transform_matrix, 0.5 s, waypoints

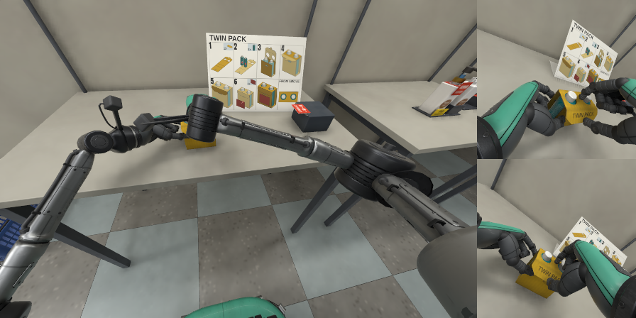R 611 8 103, 45 2 -89, 89 4 46, 20, tips 15 23 124, 15 72 125, 6 43 74, -9 40 66, -21 40 59. L 629 51 62, 3 -91 -42, -100 -3 0, 19, tips 16 -30 123, 16 -83 126, 6 -45 63, -10 -43 56, -22 -42 51. Base. Head -12 32. Camera 192 -18 375, 68 -17 -72, -19 -98 5
right matrix: -0.044 0.890 0.455 0.611 0.999 0.039 0.021 0.008 0.001 0.455 -0.890 0.103; gripper: 0.020; thumb: 0.015 0.023 0.124; index: 0.015 0.072 0.125; middle: 0.006 0.043 0.074; ring: -0.009 0.040 0.066; little: -0.021 0.040 0.059
left matrix: 0.009 -1.000 0.026 0.629 -0.423 -0.027 -0.906 0.051 0.906 -0.003 -0.423 0.062; gripper: 0.019; thumb: 0.016 -0.030 0.123; index: 0.016 -0.083 0.126; middle: 0.006 -0.045 0.063; ring: -0.010 -0.043 0.056; little: -0.022 -0.042 0.051
base: 0.000 0.000 0.000
head: -0.201 0.559

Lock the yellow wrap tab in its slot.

right matrix: -0.044 0.732 0.680 0.612 0.999 0.031 0.031 0.008 0.002 0.681 -0.733 0.097; gripper: 0.021; thumb: 0.015 0.021 0.125; index: 0.015 0.071 0.126; ring: -0.009 0.040 0.065
left matrix: 0.011 -1.000 0.022 0.629 -0.424 -0.024 -0.905 0.051 0.906 0.000 -0.424 0.060; gripper: 0.004; thumb: 0.017 -0.058 0.111; index: 0.019 -0.050 0.119; little: -0.022 -0.041 0.051
